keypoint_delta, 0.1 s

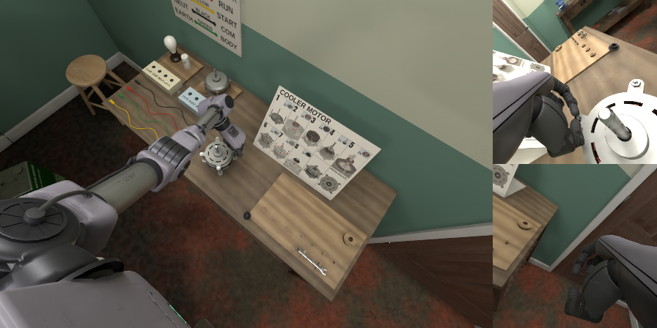R 385 753 -245, 0 100 0, 75 0 66, 8, tips 15 30 109, 22 63 110, 5 43 74, -11 40 66, -27 38 59. L -46 877 400, 6 100 -5, -79 8 61, 0, tips 16 -35 108, 21 -54 109, 5 -44 63, -12 -42 56, -27 -39 52. Base. Head 40 69. Camera 949, 0 93 36, 100 0 0

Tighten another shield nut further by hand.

R500500500496500496503500502t500500500i500500500m500500500r500500500l500500500 L498503499501500500501500500t500504500i501492500m500502508r500501505l500501506 B500500500
